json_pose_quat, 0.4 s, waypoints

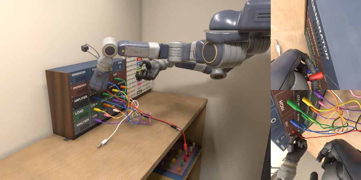R 515 89 1111, 3 92 40, 20 38 -90, 12, tips 17 28 107, 17 66 108, 7 44 74, -10 41 66, -21 39 59. L 640 253 1027, 61 -52 -60, 11 -70 71, 3, tips 14 -34 105, 19 -60 108, 6 -45 63, -10 -43 55, -22 -42 51. Base. Camera -134 907 1311, 61 -74 -28, -78 -63 -1
{"right": {"position": [0.515, 0.089, 1.111], "rotation": [0.831, -0.548, -0.044, -0.089], "gripper": 0.012, "thumb": [0.017, 0.028, 0.107], "index": [0.017, 0.066, 0.108], "middle": [0.007, 0.044, 0.074], "ring": [-0.010, 0.041, 0.066], "little": [-0.021, 0.039, 0.059]}, "left": {"position": [0.640, 0.253, 1.027], "rotation": [0.349, 0.879, 0.170, 0.277], "gripper": 0.003, "thumb": [0.014, -0.034, 0.105], "index": [0.019, -0.060, 0.108], "middle": [0.006, -0.045, 0.063], "ring": [-0.010, -0.043, 0.055], "little": [-0.022, -0.042, 0.051]}, "base": [0.000, 0.000, 0.000]}

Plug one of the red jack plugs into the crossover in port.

{"right": {"position": [0.516, 0.076, 1.113], "rotation": [0.830, -0.548, -0.045, -0.089], "gripper": 0.013, "thumb": [0.017, 0.027, 0.106], "middle": [0.006, 0.044, 0.073]}, "left": {"position": [0.617, 0.263, 1.052], "rotation": [0.342, 0.890, 0.136, 0.268], "gripper": 0.011, "thumb": [0.016, -0.029, 0.105], "index": [0.018, -0.066, 0.108], "middle": [0.006, -0.043, 0.070], "ring": [-0.010, -0.042, 0.059], "little": [-0.022, -0.041, 0.054]}}
